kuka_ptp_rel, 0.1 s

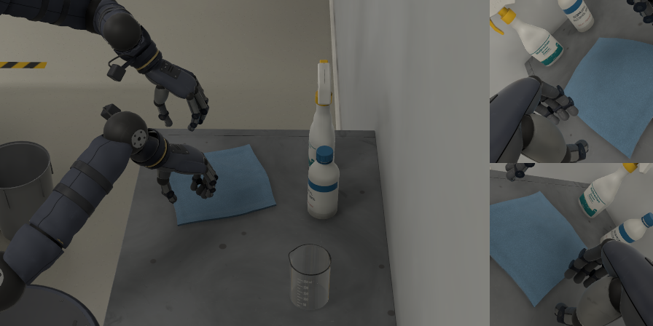R joints 49 36 -47 110 51 -78 17, 539 -106 89, -1 0 -100, 80 60 -1, 34, tips 15 23 124, 21 71 125, 4 73 125, -12 74 122, -28 76 109. L joints 51 34 -55 120 34 -93 54, 508 98 95, 0 0 -100, -99 16 0, 34, tips 15 -23 124, 21 -71 125, 4 -73 125, -12 -74 122, -28 -76 109. Torso joints 704. Camera 740 -1220 1108, -6 76 -65, 100 5 -3

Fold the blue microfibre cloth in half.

R: PTP_REL {A1 -0.16, A2 -0.97, A3 -1.02, A4 -1.65, A5 1.05, A6 1.57, A7 -3.55}
R: GRIP(37.6)
L: PTP_REL {A1 -0.25, A2 -1.14, A3 -2.27, A4 -0.36, A5 -1.68, A6 0.62, A7 1.15}
L: GRIP(37.6)
